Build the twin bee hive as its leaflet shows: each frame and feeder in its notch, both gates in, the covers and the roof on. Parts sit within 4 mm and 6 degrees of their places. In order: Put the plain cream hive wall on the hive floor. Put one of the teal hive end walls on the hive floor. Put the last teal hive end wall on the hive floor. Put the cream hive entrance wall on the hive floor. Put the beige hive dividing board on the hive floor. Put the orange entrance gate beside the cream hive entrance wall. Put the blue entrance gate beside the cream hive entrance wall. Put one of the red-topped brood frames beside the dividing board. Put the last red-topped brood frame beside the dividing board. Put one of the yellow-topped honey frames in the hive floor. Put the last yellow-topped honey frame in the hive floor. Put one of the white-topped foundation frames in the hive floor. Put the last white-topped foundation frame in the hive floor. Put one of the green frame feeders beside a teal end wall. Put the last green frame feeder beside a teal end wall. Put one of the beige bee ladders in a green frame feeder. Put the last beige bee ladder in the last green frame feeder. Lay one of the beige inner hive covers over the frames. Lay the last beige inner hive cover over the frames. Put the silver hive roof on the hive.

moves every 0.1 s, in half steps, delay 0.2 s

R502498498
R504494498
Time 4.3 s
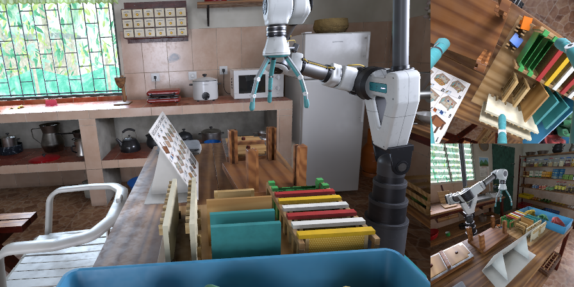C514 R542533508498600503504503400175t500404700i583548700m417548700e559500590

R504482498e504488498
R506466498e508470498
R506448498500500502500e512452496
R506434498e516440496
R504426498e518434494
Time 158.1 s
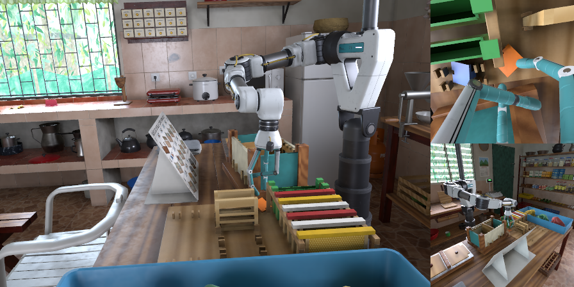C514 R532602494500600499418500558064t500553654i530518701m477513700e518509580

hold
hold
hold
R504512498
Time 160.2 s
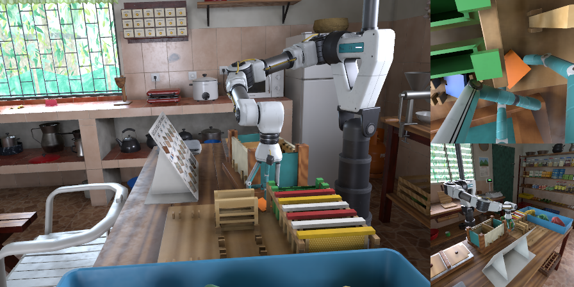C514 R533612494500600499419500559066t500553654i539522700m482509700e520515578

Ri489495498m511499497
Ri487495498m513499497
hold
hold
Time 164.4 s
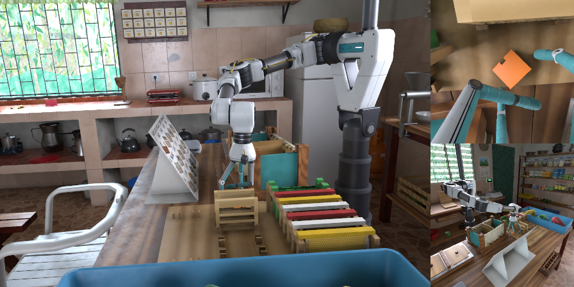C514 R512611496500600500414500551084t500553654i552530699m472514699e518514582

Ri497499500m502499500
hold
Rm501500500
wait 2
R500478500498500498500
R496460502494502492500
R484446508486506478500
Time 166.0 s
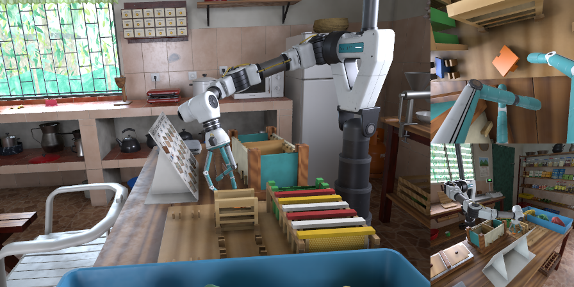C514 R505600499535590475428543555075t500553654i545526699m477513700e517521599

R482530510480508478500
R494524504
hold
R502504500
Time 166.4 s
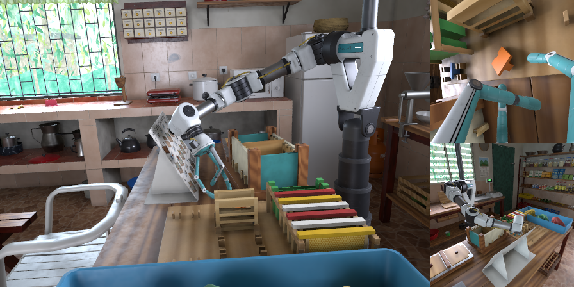C514 R500602502551575459444566551075t500553654i545526699m477513700e520531601

hold
hold
R502498500500500500500
hold
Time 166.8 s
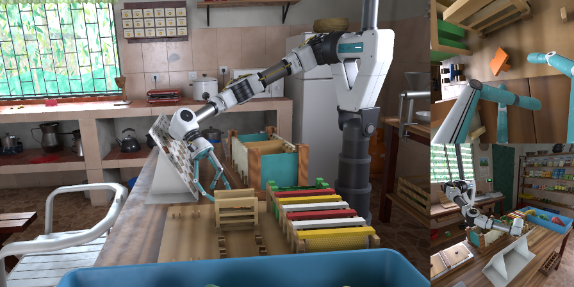C514 R500604502552574457446568550075t500553654i545526699m477513700e521532601

hold
Ri490494500m504498500
Ri484490500
Ri485491500
Ri486492500
Ri489494500
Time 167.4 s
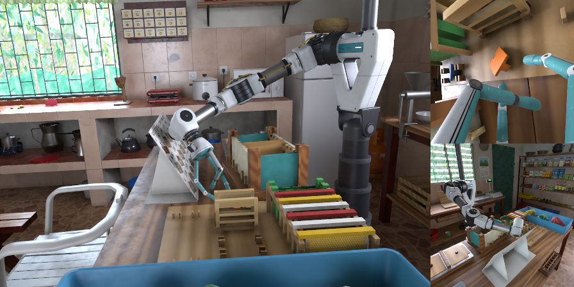C514 R500604502552573457446568550065t500553654i535520700m480512700e521532601

hold
hold
hold
hold
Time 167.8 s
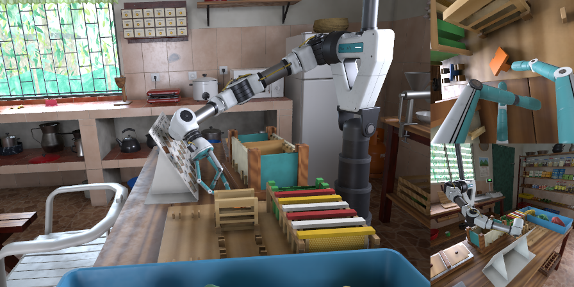C514 R500604502552573457446568550053t500553654i520512700m481511700e521532601

R510508492
R518520486500500498500
R526532481
R528536479
R528532481
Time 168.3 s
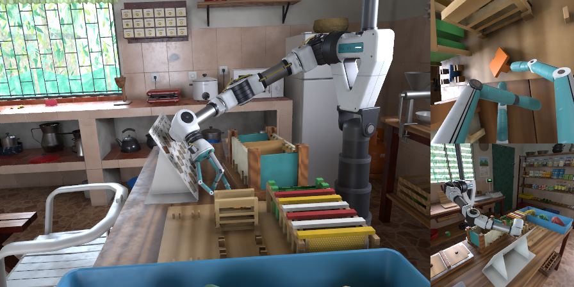C514 R501606501553573457446568550052t500553654i519511700m481511700e521533600

R524526485
R516516490
hold
hold
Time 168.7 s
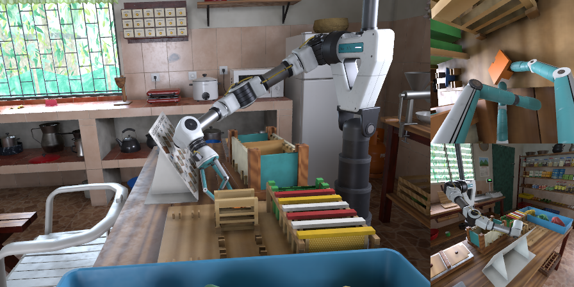C514 R504611498553573457447568550052t500553654i519511700m481511700e523536598

hold
hold
Ri492495500m508495500
hold
hold
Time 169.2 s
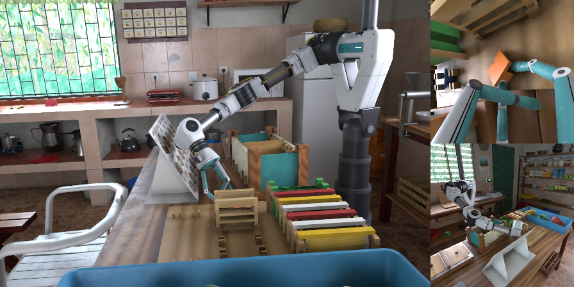C514 R505612498553573457446568550052t500553654i519511700m481511700e523537598

Ri497499500
Ri496499499m504499499
Ri494499498m506499498
Ri493498498m508498498
Ri492499498m509498498
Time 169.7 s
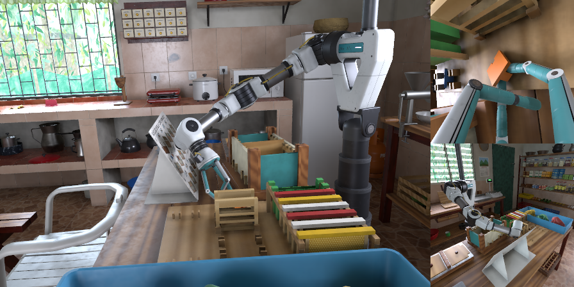C514 R505612498553573457446568550042t500553654i513507700m487507700e523537598

Ri491499497m510498497
Ri489499497m510499497
hold
hold
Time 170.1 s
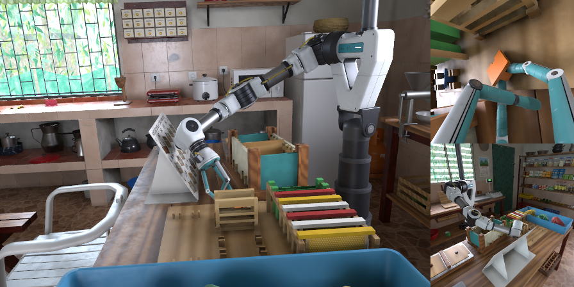C514 R505612498553573457446568550041t500553654i513506700m488506700e523537598

R502474498
R502452502500498500500
R500424518500490502500
R499412542502482504500
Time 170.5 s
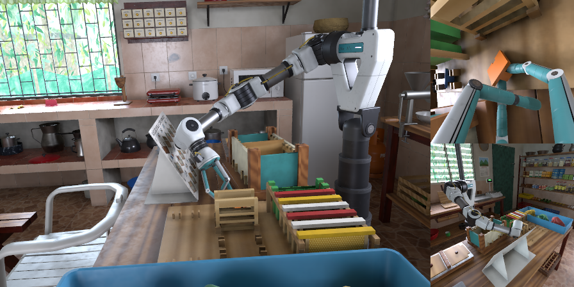C514 R505611498553573457446568550041t500553654i512507700m488506700e523536598

R494418576504470506500
R492436604508460510500
R489452622508452512500
R487460630508448512500
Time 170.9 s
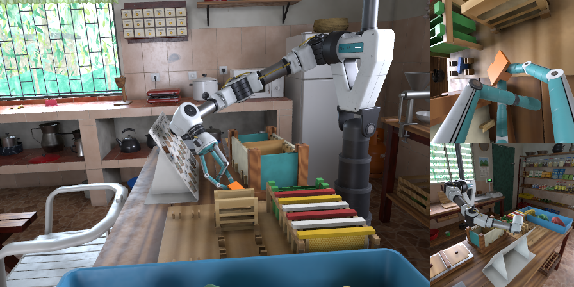C514 R504599505555575463440566544041t500553654i512507700m488506700e520530603

R487464632506446512500
R487464634506446514500e487450556
R489462634506446514500
R489460636504446514500
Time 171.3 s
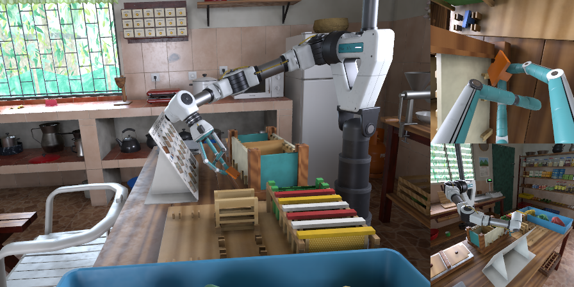C514 R502593527557580481425560528041t500553654i512507700m488506700e517523611

R491462634504446514500
R491466632502446514500
R493480624502450514500
R494494610500456512500
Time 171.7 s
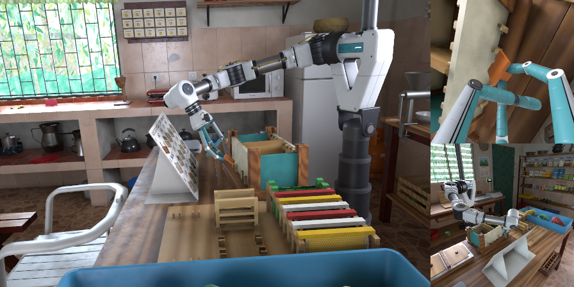C514 R500588546554584496416554509041t500553654i512507700m488506700e515516622

R496514580500468508500
R499528548502480506500
R502526520502490502500
hold
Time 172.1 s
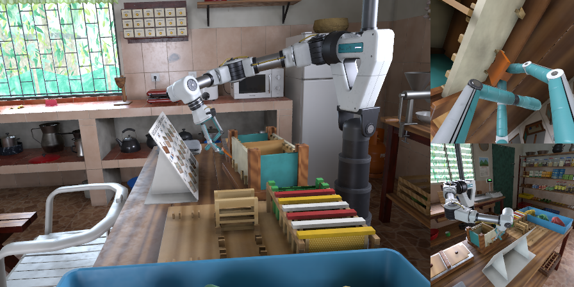C514 R498588566547588509413547486041t500553654i512507700m488506700e517511633

hold
R504500500
hold
hold
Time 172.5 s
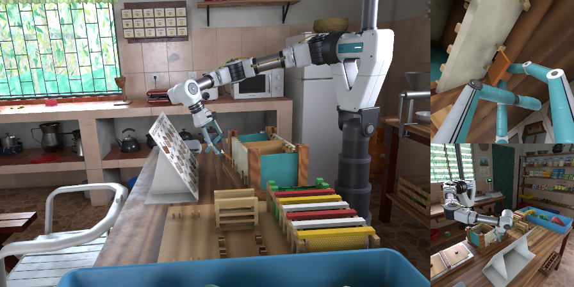C514 R498591568546588511413547484041t500553654i512507700m488506700e517512634

R514504504500500502500
R526508509
R536506511
R538498511500500502500
R534488509
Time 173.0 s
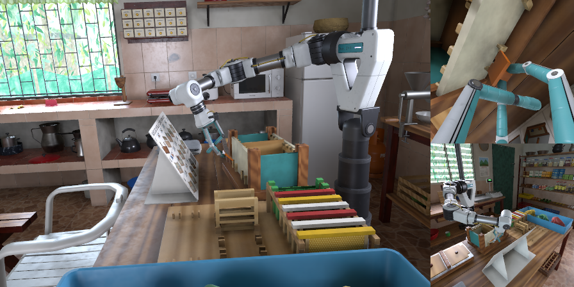C514 R500592569545588511413547484041t500553654i512507700m488506700e518512636

R530482507
R528478505
R530478503
R530480505
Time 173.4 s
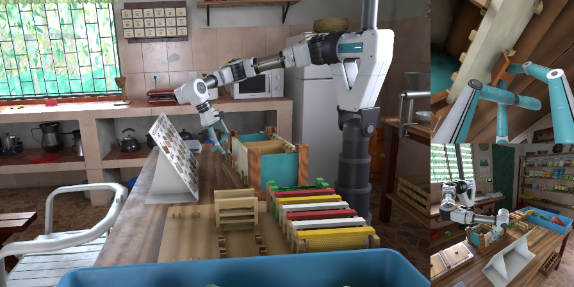C514 R505591570544589511413546484041t500553654i512507700m488507700e519512640

R530482505
R522488504
R514492502
hold
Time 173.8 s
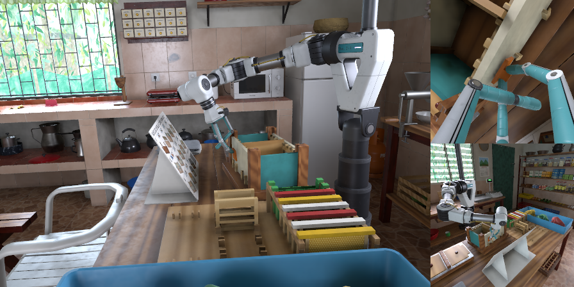C514 R509588571544589511413546484040t500553654i510507699m489507699e520511643

hold
R504496500500500498500
R504498500494500498500
R504498502490500498500
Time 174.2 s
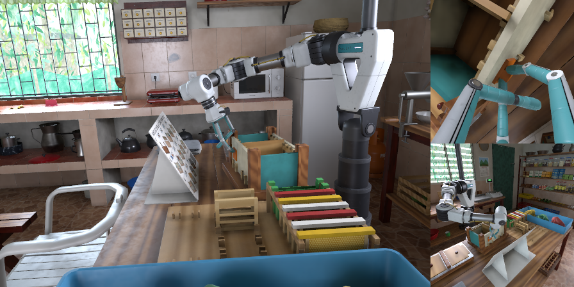C514 R510587572545589511413546484041t500553654i511508700m489508700e520511644

R504498506484500498500
R504498506482500498500
R504498508482500496500
R502500506482500496500
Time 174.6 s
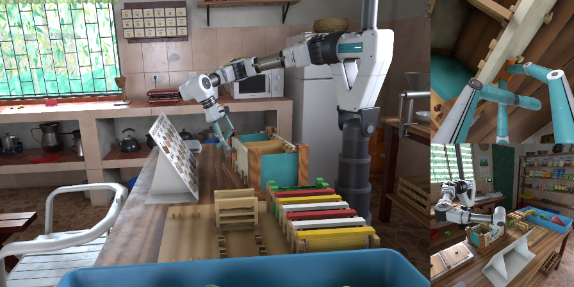C514 R510587572546589506413546481042t500553654i512508700m488508700e521512646

R502500508482500496500
R502500508480500496500
R504498508480500496500
R504498508482502498500
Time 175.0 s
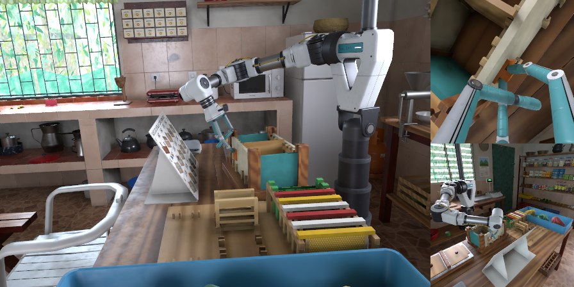C514 R510588572548588498414546476042t500553654i512509700m488508700e523513651

R504502506488500498500
R504506502
R504508500
R504508498
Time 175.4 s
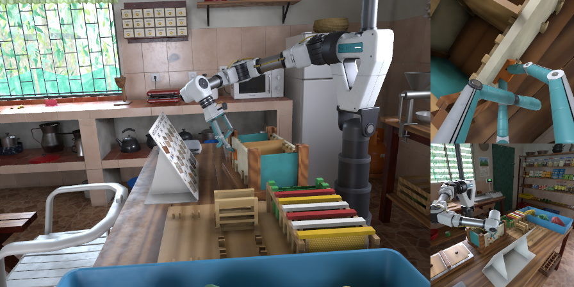C514 R509588573549586490415545473043t500553654i512509700m488508700e526514655

R504508498e500498500
R504510500500500500500
R504508502
R504504504
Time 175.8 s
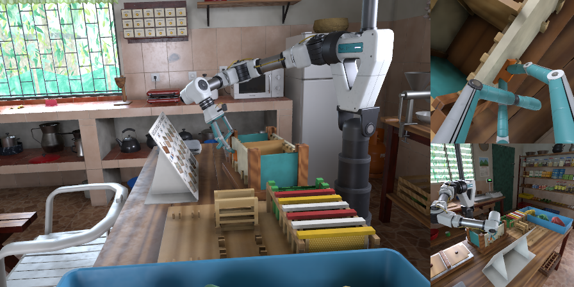C514 R509589573550586489415545472042t500553654i512509700m488508700e526514655

R504500506
R502500506502500500500
R504502500510500502500
R504504492520500504500
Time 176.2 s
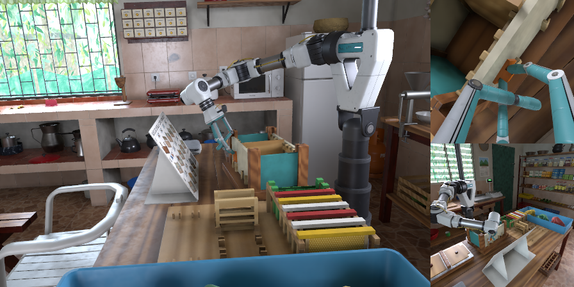C514 R509590574549586489415545472043t500553654i512509700m488508700e527514656

R506504484528500507500
R508506480532500507500
R508506480530500507500
R506508484522500504500
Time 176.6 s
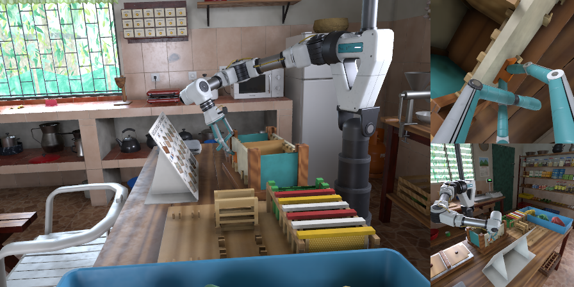C514 R509591573548588497414546476042t500553654i512508700m488508700e525513653

R506508488516500502500
R506510492512500502500
R506508494
hold
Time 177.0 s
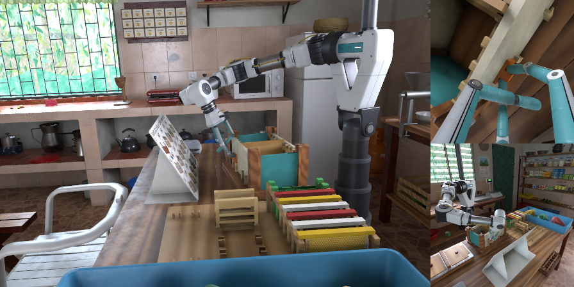C514 R510593572546589508413546482042t500553654i512508700m488508700e521513645

hold
hold
R502508500
R502520500
R502528498
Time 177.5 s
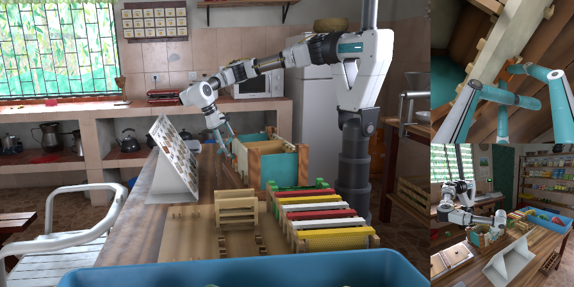C514 R510594571545589510413546483042t500553654i512509700m488508700e521513643

R502528498
R502520498
hold
hold
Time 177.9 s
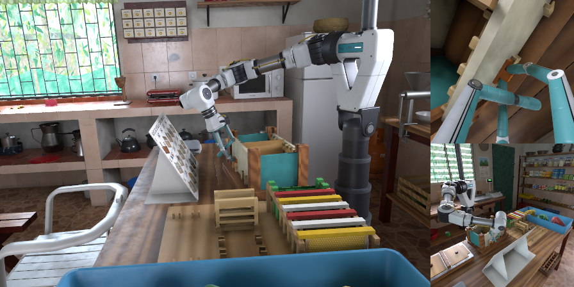C514 R510597571545589510413546483042t500553654i512508700m488508700e521515643

hold
Ri509505500m491505500
Ri512507499m488507499
Ri512507499m488507499
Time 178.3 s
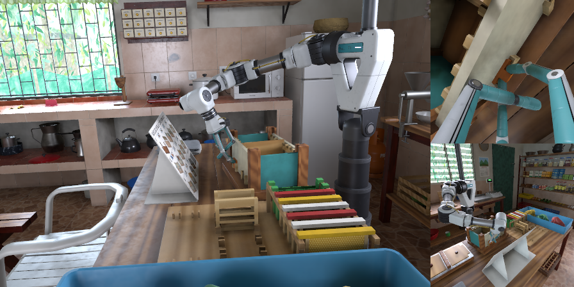C514 R510599571545589510413546483042t500553654i512507700m488507700e521516642

Ri508504500m489505500
Ri500500501m499500501
Ri497498501m504498501
Ri496497500
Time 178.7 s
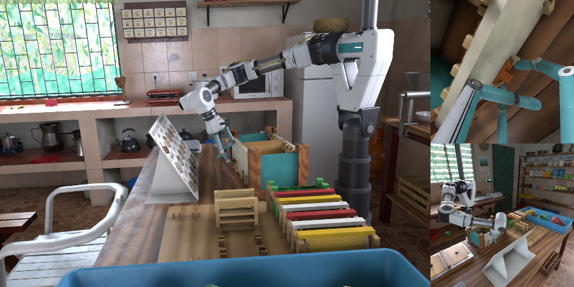C514 R510599571545589510413546483063t500553654i525515699m473515699e521516642

Rm503498500
hold
hold
R492478496
R484460494
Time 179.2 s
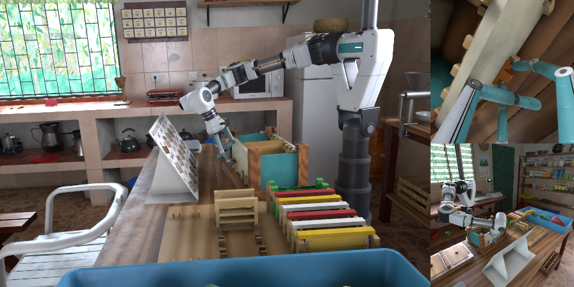C514 R510599571545589510413546483056t500553654i521512699m478512699e521516642

R478448492
R480450494
R486464496
R492478498
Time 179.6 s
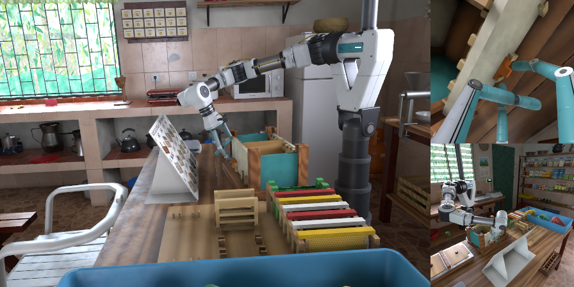C514 R507594570545589510413546483056t500553654i521512699m478512699e520514642

hold
hold
hold
R504474498
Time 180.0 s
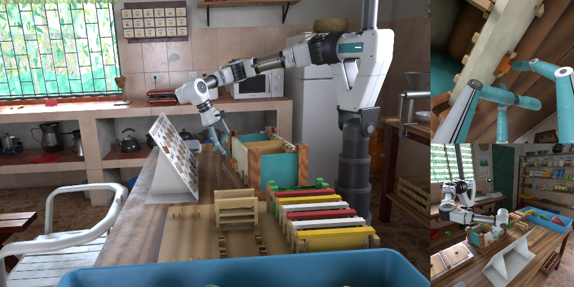C514 R505590570545589510413546483056t500553654i521512699m478512699e519512641

R508450494
R512416486500504502500
R521396474500508504500
R533390453498516508500e494456504
R547398433496522510500
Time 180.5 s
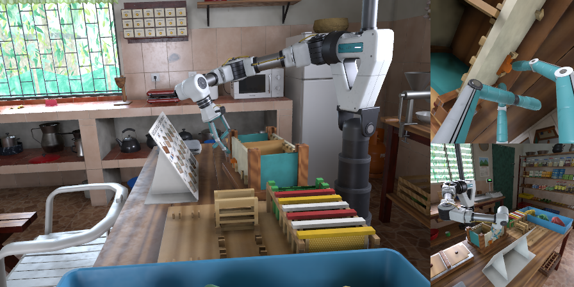C514 R506585570545589510413546484056t500553654i521512699m478512699e519510641

R560420413496530512500
R570442400494534514500
R577466388494538514500
R581482382494538516500
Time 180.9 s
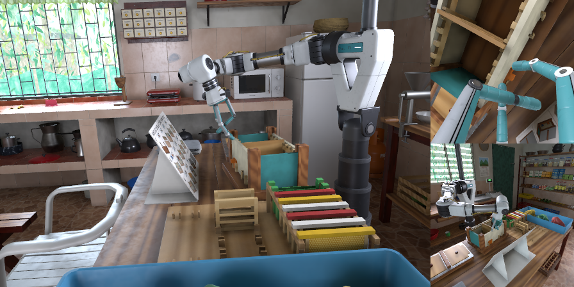C514 R511569560541591504409541492056t500553654i521512699m478512699e518504641

R585492382496540516500
R587494380496540518500
R585494378496540518500e482490426
R585492378496540518500
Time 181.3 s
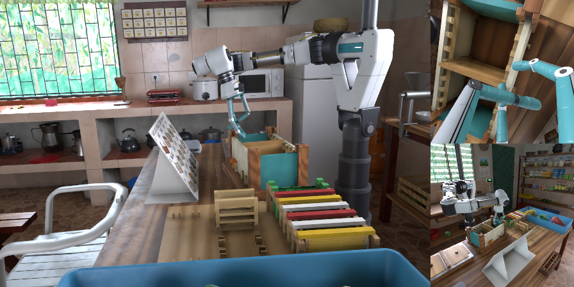C514 R522565542533594494406533510056t500553654i521512699m479512699e516504635

R583490376498540518500
R585494374500542518500
R585504372500542518500
R585520376502540518500
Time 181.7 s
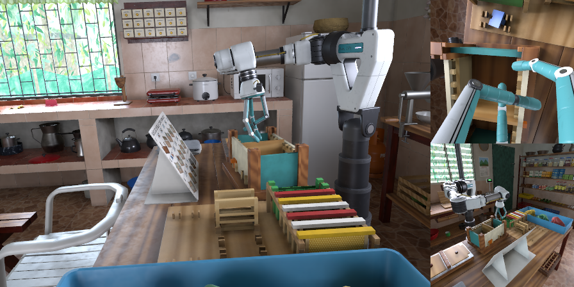C514 R535565523521597487408524530056t500553654i521512699m479512699e513502621

R577548388502536516500
R566572403502532514500
R552596429500524510500
R537604453500516506500
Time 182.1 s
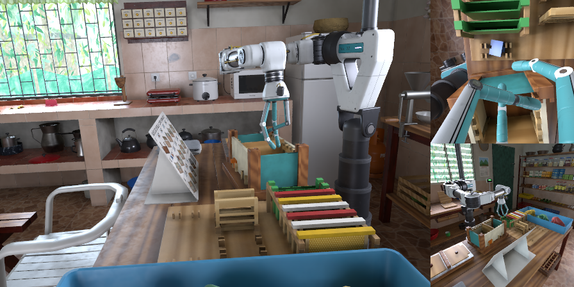C514 R546567503509598485414515549056t500553654i521512699m479512699e513500597

R521594474
R510574488498504502500
R504546496
R504522498
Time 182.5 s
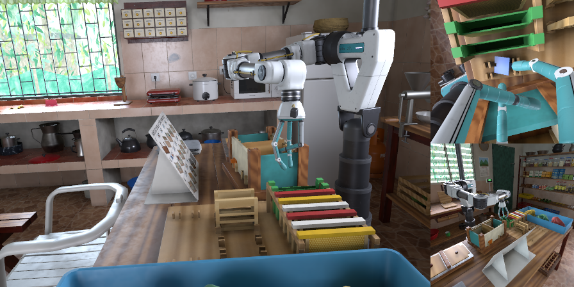C514 R553583494503599485420511559055t500553654i521512699m479512699e516507585

hold
hold
hold
Ri496498500m487508500
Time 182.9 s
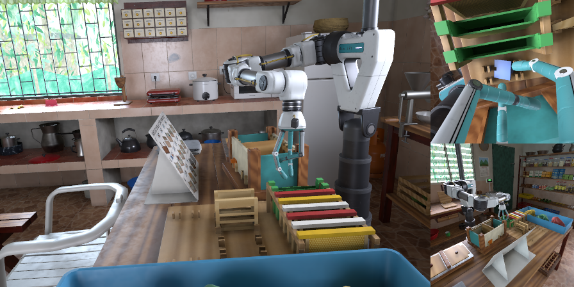C514 R553589493502599484420511559055t500553654i521512699m479512699e516510585

Rm482510501
Rm482510501
Ri499499500m485509499
Rm490506499
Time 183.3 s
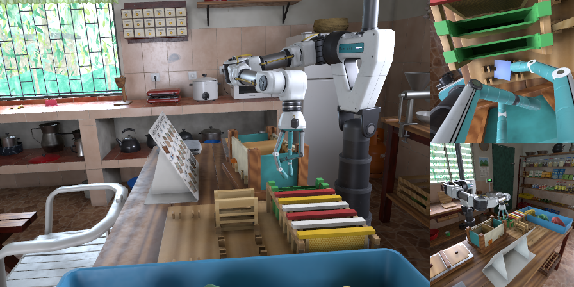C514 R553589493502599484420511559064t500553654i518511699m464521700e516510585

hold
hold
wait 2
R502516500502500502500
R502532500
